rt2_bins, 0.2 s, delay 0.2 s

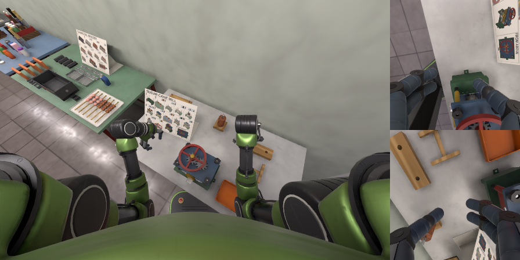R 419 -249 304, 0 -1 -100, -69 72 0, 34, tips 0 -26 145, 12 25 147, -12 25 146. L 405 221 294, 0 0 -100, 71 -70 0, 55, tips 0 37 145, 12 -35 146, -12 -36 146. Base. Head 0 60. Camera 99 0 954, 50 0 -87, 0 -100 0

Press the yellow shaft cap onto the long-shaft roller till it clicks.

0 128 128 129 128 127 127 185 128 128 128 128 128 128 128 128 128 128 128 128 128 128 128 141 128 128 128 128 128 128 128 128 128 128 128 128 128 128
